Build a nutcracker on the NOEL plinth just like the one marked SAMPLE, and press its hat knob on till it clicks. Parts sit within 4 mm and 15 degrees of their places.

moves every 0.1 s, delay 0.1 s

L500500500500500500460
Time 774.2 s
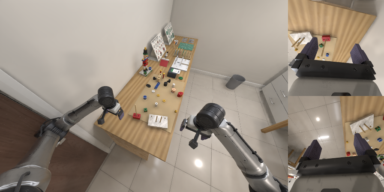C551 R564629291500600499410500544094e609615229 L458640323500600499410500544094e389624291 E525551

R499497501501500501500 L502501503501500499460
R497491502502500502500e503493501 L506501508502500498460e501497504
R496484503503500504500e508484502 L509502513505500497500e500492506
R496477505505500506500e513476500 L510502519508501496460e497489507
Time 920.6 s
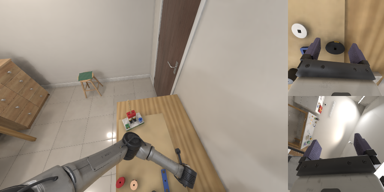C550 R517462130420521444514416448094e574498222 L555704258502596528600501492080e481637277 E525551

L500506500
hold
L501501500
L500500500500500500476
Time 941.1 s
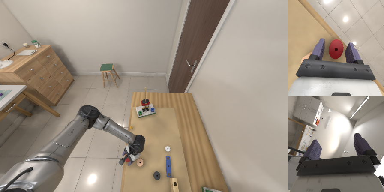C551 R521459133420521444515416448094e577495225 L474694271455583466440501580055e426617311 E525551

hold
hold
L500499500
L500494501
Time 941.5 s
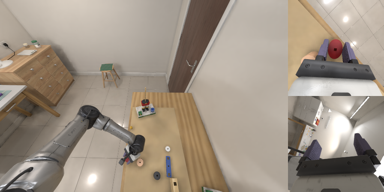C551 R521459133420521444515416448094e577495225 L474694271455583466440501580041e426617311 E525551

L500488502500499501500
L500484506500495500500
L501483509500491500500
L501482513500487500500
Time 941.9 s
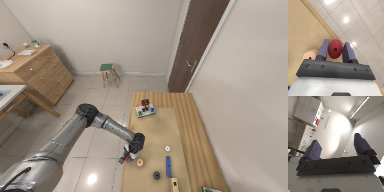C551 R521459133420521444515416448094e577495225 L474689273457583464436501577041e424615312 E525551

L502483514499486500500
L502487511499489500500
L502491508500492500500
L502495504
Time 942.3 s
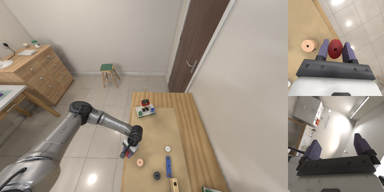C551 R521459133420521444515416448094e577495225 L475682278464582456423501564041e418611313 E525551

hold
hold
L501496504500496500500
L502492508500492500500
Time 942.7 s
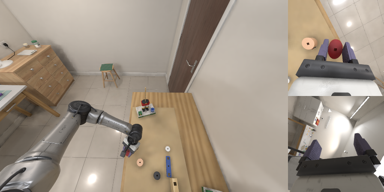C551 R521459133420521444515416448094e577495225 L475681279465583455422501562041e417610313 E525551

L504488514500488500500
L505485517500485500500
L505483521500483500500
L505483523500482500500
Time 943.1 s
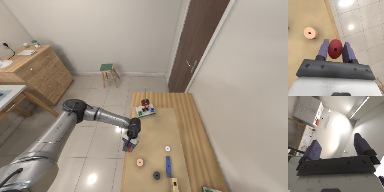C551 R521459133420521444515416448094e577495225 L477675285475583450411501545041e413607313 E525551

L505481524500482500500e488486502
L505479524500482500500e488485502
L505479524500481500500e488486501
L505480523500481500500e488488500
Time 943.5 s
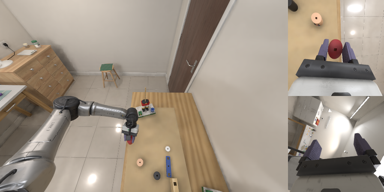C551 R521459133420521444515416448094e577495225 L479667296490583445402501519041e408601314 E525551

L505481522500481500500
L504481523500481500500
L505481524500481500500
L506481524500482500500
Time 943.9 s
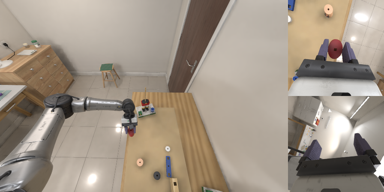C551 R521459133420521444515416448094e577495225 L481659304504583444400500493041e402596314 E525551

L505481524500482500500
L504480525500481500500
L504480526500481500500
L505480527500481500500
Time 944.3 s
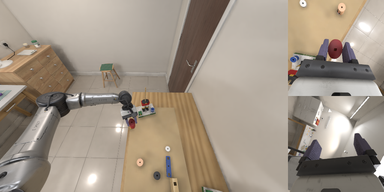C551 R521459133420521444515416448094e577495225 L483650315520582447406500465041e399592313 E525551

L506481526500481500500
L505482526500482500500
L506483525500482500500
L507482525500481500500
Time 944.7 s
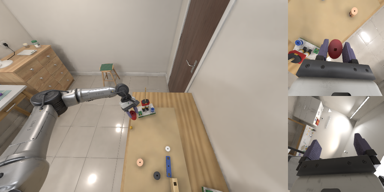C551 R521459133420521444515416448094e577495225 L485641328535582456422500437041e397589313 E525551

L506482524500481500500
L505481524501481500500e497487501
L504479525501481500500
L503479525500482500500
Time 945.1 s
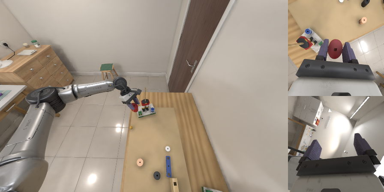C551 R521459133420521444515416448094e577495225 L488633339547583468444500417041e396585314 E525551

L503481525500482499500
L504483526500481500500
L504483525500481500500
L506482525501481500500
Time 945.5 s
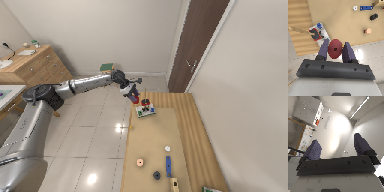C551 R521459133420521444515416448094e577495225 L490625350554583482469500405041e396581314 E525551

L506481526501481500500
L506481526500482500500
L509482526500482500500
L513483525500481500500
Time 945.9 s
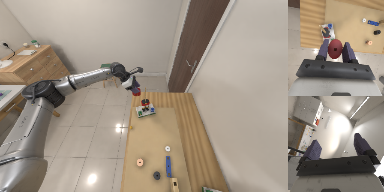C551 R521459133420521444515416448094e577495225 L492616361556583498497500400041e399577316 E525551

L514487522500483500500
L513490518501486500500
L511495511501490500500
L508498505500493500500
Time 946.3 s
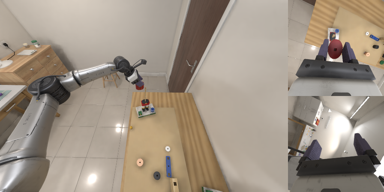C551 R521459133420521444515416448094e577495225 L498611370555583512521500402041e405574318 E525551

L505499502500496500500
L503499502500498500500
L502500501
hold
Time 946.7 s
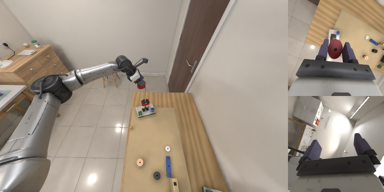C551 R521459133420521444515416448094e577495225 L500611372554583515526500404041e407573319 E525551

hold
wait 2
L504500501
L508500501
L512500503
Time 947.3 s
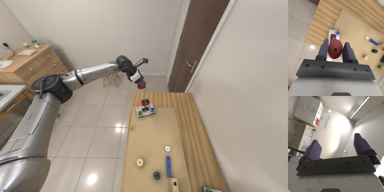C551 R521459133420521444515416448094e577495225 L501611372554583515526500404041e408573320 E525551

L513501504500499500500
L511501503
L508501502
L505502501
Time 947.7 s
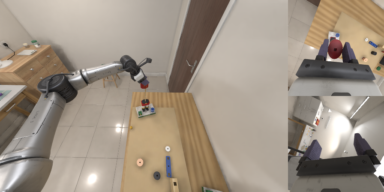C551 R521459133420521444515416448094e577495225 L506611373554583515527500404041e413574321 E525551

L502502501
L501503501
L500505500
L500507499
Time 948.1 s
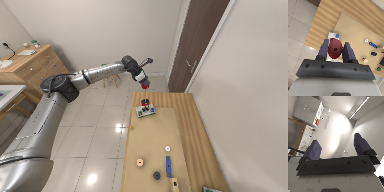C551 R521459133420521444515416448094e577495225 L507612373554583515527500404041e415574321 E525551

L500507499e498499499
L500504500
hold
hold
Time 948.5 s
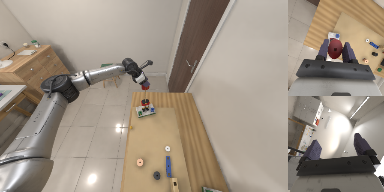C551 R521459133420521444515416448094e577495225 L507615373554583515527500404041e415574321 E525551

L500500500
hold
hold
hold
L500500501
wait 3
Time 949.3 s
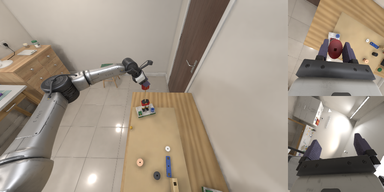C551 R521459133420521444515416448094e577495225 L507615374554583515527500404041e415575321 E525551

L500504500500500500508
L500508500
L500512500501500496500
L500513500502500492500
L499514500503500490500
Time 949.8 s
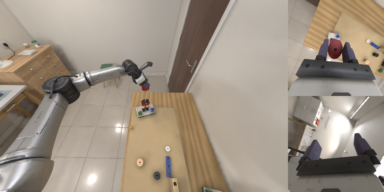C551 R521459133420521444515416448094e577495225 L508618374556581516527500404041e414577321 E525551

L499513500504500488500
L500513500504500486500
L499513501504500486500
L499514500504500487500
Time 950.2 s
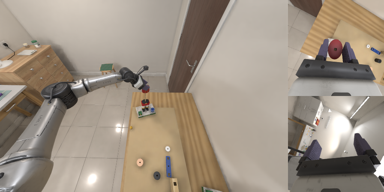C551 R521459133420521444515416448094e577495225 L508624374569569520527500404041e408584319 E525551

L498514499504500487500
L497514500503500488500
L497514500503500491500
L499515500502500495500
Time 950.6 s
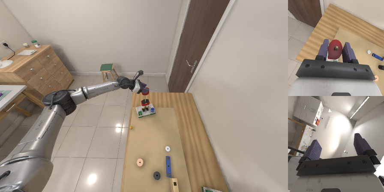C551 R521459133420521444515416448094e577495225 L507630374581554523527500404041e404593315 E525551

L500518499
L500524499
L499529499
L499531499
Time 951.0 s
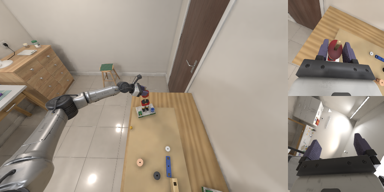C551 R521459133420521444515416448094e577495225 L507639373584549524527501404041e404600313 E525551

L499531500
L500526499
L500519499
L500512500
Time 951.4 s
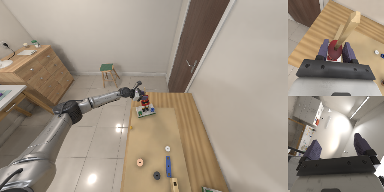C551 R521459133420521444515416448094e577495225 L506651373584549524527501404041e407608311 E525551

L500506500
L500503500
hold
hold
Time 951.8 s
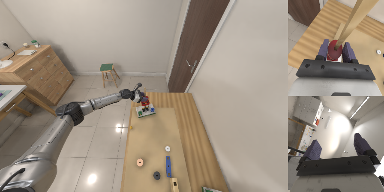C551 R521459133420521444515416448094e577495225 L507655373584549524527501404041e408610310 E525551

hold
L499501500500500500515
L499501500500500500509
hold
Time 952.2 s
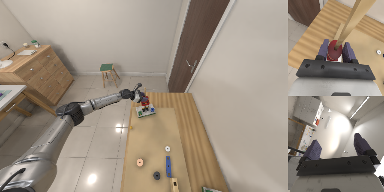C551 R521459133420521444515416448094e577495225 L507655373584549524527501404041e408610310 E525551

hold
hold
hold
L498498499
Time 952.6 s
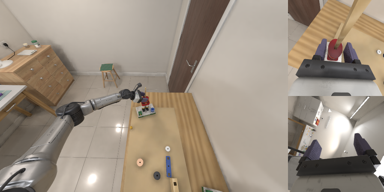C551 R521459133420521444515416448094e577495225 L507655373584549524527501404050e408610310 E525551

L494496497
L487493494
L481490490
L480490482499504501503
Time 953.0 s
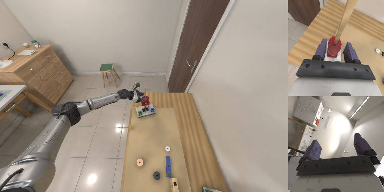C551 R521459133420521444515416448094e577495225 L503653371584549524527501404050e405609309 E525551

L485493471499510501500
L496499464500515502500
L507505460500518502500
L515509459499519502503
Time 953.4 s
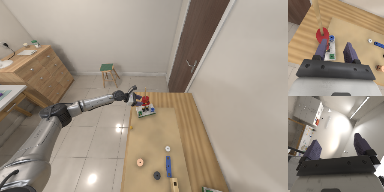C551 R521459133420521444515416448094e577495225 L498651358585552510511501401053e395606306 E525551

L519512461499519502497
L519515462500519503500e514507504
L518517462501519503500
L517516463501519502508
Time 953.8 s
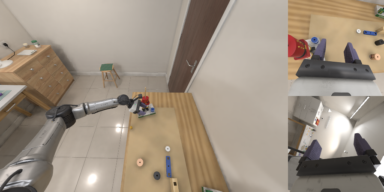C551 R521459133420521444515416448094e577495225 L506657341582555486482500402053e399610306 E525551

L518514462500519502500
L519513462500519503500
L519512463501519503500
L518512464501519502500
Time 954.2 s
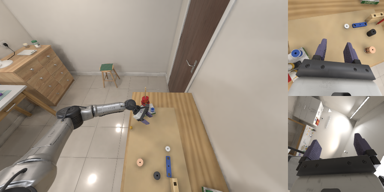C551 R521459133420521444515416448094e577495225 L513662326574557466458500409050e407614308 E525551

L518513464501519502503
L519513465502519502503
L518513464502519502497
L516514463502518502500
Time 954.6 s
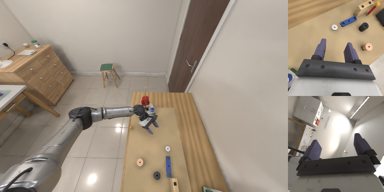C551 R521459133420521444515416448094e577495225 L522669308558561446431501428053e418618309 E525551

L515514462502518502500
L516513463502519501496
L517512464502519501500
L517514465502518502500e537504497
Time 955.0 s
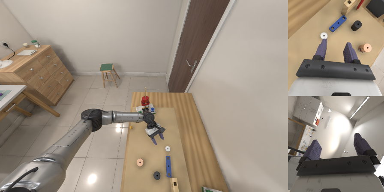C551 R521459133420521444515416448094e577495225 L529675292539564434413501450049e431622308 E525551

L517516466502519501500e539504495
L517517467503519501500
L517516465503518501500
L516515466502518500503
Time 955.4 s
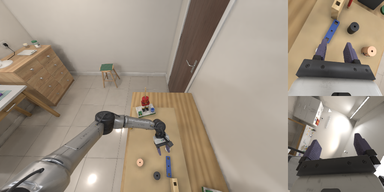C551 R521459133420521444515416448094e577495225 L536682276518567428403500476049e448624306 E525551

L515515468502517500500
L513513473503514500500
L510509478502512500497
L507506484501509500500
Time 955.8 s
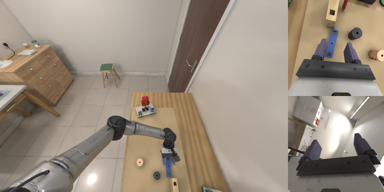C551 R521459133420521444515416448094e577495225 L542688263500569428400501500052e464627300 E525551

L505503490501505500500
L503502494501503500500
hold
L500499499
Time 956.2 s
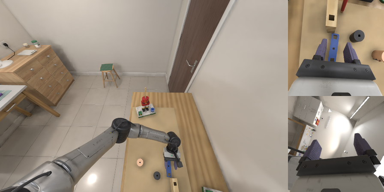C551 R521459133420521444515416448094e577495225 L544689259495570429400501508049e470627297 E525551

hold
hold
L500500500500500500503
hold
hold
